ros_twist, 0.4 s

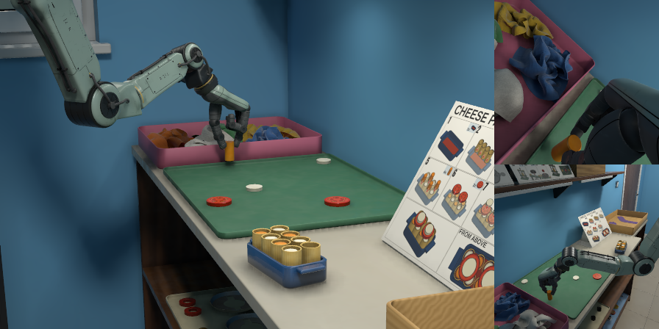R 698 100 78, 0 0 -100, 96 -29 0, 8, tips 19 37 149, 21 76 150, 8 53 78, -13 50 69. Base. Camera -686 -1455 501, 66 71 -23, 73 -68 -2

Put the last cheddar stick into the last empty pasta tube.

twist: {linear: {x: -0.021, y: -0.032, z: 0.123}, angular: {x: 0.00, y: -0.01, z: -0.04}}
gripper: {position: 0.000}
thumb: {thumb_x: 0.000, thumb_y: 0.000, thumb_z: 0.000}
index: {index_x: 0.000, index_y: 0.000, index_z: 0.000}
middle: {middle_x: 0.000, middle_y: 0.000, middle_z: 0.000}
ring: {ring_x: 0.000, ring_y: 0.000, ring_z: 0.000}
cmd_vel: {linear: {x: 0.000, y: 0.000}, angular: {z: 0.000}}
